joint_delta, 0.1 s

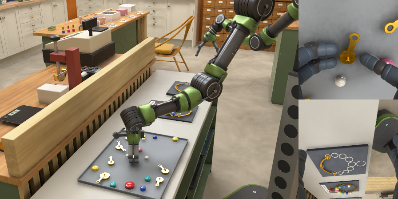R joints 9 38 69 36 -83 146, 700 -229 993, -14 22 -97, -84 -54 0, 126, tips 0 -75 146, 12 74 147, -12 74 147. L joints 80 28 58 36 -105 64, 231 718 826, 1 0 -100, 78 -63 1, 30, tips 0 24 129, 12 -23 131, -12 -23 131. Torso joints 684. Base. Camera -712 1380 1608, 72 -57 -41, -62 -79 0

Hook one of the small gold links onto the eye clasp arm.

L500500499500501500501t500500500i500501500m500501500 B500500500
